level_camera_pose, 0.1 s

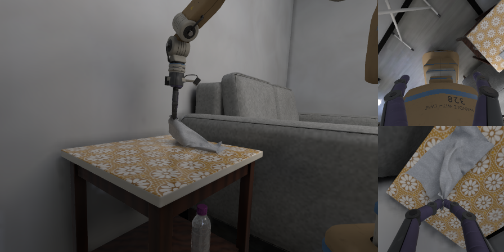R -51 43 738, -3 100 1, 4 1 -100, 0, tips 0 -5 146, 0 9 148. L 92 -268 116, 0 100 0, -9 0 100, 126, tips 0 75 146, 0 -74 147. Camera 650, 0 11 99, 100 -3 0
R487511435497600501504501400000t500500500i500500500 L523433279500600500491500600126t500500500i500500500

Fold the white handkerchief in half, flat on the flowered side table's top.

R486512433497600501504501400000t500515492i500472485
